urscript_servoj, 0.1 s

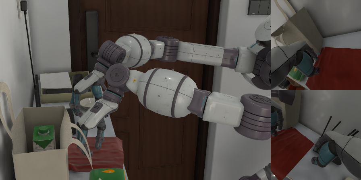R joints 131 18 -83 68 -107 68 -132, 965 55 1038, -3 15 -99, 99 13 -1, 30, tips 21 33 153, 30 83 154, 6 83 155. L joints 135 37 -91 73 61 -86 72, 969 285 1021, 0 0 -100, -81 -59 0, 26, tips 22 -35 153, 30 -81 154, 6 -82 154. Torso joints 311. Camera 1044 1404 1679, -18 -91 -37, -98 19 1
servoj([2.2898, 0.3163, -1.4542, 1.1866, -1.8735, 1.1936, -2.2997]) # right
rq_move(191) # right
set_thumb([0.021, 0.033, 0.153]) # right
set_index([0.030, 0.083, 0.154]) # right
set_middle([0.006, 0.083, 0.155]) # right
servoj([2.3514, 0.6388, -1.5930, 1.2805, 1.0657, -1.4984, 1.2612]) # left
rq_move(199) # left
set_thumb([0.022, -0.035, 0.153]) # left
set_index([0.030, -0.081, 0.154]) # left
set_middle([0.006, -0.082, 0.154]) # left
set_torso([0.311])

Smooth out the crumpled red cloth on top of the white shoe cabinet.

servoj([2.2959, 0.2918, -1.4728, 1.1800, -1.8985, 1.2081, -2.2699]) # right
set_thumb([0.021, 0.032, 0.153]) # right
set_index([0.030, 0.082, 0.155]) # right
servoj([2.3330, 0.6900, -1.5583, 1.3131, 1.0991, -1.3886, 1.0744]) # left
rq_move(192) # left
set_thumb([0.021, -0.033, 0.153]) # left
set_index([0.030, -0.083, 0.154]) # left
set_middle([0.006, -0.083, 0.154]) # left
